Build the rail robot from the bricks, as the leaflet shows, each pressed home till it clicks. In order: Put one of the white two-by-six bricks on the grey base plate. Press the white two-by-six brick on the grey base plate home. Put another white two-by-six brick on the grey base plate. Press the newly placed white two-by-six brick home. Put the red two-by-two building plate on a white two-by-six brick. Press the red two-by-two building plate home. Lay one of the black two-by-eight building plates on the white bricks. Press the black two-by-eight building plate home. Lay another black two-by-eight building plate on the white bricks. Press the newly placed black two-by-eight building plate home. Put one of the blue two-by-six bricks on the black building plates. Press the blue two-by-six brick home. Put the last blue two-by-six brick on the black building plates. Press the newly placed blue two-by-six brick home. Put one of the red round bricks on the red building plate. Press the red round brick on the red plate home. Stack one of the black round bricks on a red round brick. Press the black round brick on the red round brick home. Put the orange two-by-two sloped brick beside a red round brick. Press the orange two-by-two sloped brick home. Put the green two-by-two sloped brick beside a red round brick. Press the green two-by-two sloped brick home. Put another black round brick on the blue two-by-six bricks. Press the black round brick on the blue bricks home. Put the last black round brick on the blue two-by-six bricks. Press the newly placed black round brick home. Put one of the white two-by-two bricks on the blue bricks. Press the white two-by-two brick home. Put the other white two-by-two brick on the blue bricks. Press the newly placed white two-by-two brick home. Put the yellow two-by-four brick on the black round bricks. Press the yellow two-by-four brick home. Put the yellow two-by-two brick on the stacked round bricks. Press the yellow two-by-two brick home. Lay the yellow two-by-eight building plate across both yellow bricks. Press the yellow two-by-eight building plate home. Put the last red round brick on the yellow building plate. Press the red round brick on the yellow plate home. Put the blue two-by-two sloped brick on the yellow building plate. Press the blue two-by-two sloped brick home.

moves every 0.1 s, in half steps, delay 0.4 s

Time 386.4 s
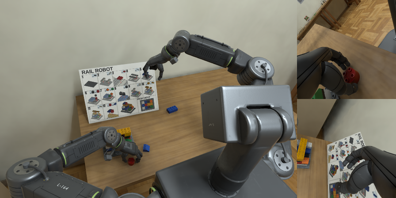C540 R510611425500600500405500530041t513513605i520566605m505567605r492534555l482533550e601584394 L488690369500600500400500491038t513486604i520435605m506435605r492466556l482467550e424624312

L501482497t500496500i500504500m500505500
L499466498t500501500i500504500m500501500
L499452498t500496499i500501500m500502499
L499448498t501485497i499505499m499507498r500500498l500500498e495472494
L501450497t502475493i499509498m499511496
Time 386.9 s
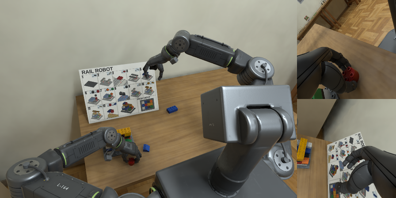C540 R510611425500600500405500530041t513513605i520566605m505567605r492534555l482533550e601584394 L488689369500600500400500490028t513482604i520441605m506442606r492466556l482467550e424624311

L502464499t502473491i499512496m499513495r500500497l501500498
L502480499t502474491i499514496m500514494l501500498
Lm500515494r500500498
Lr500500498l500500498
Lr500500498l500500498
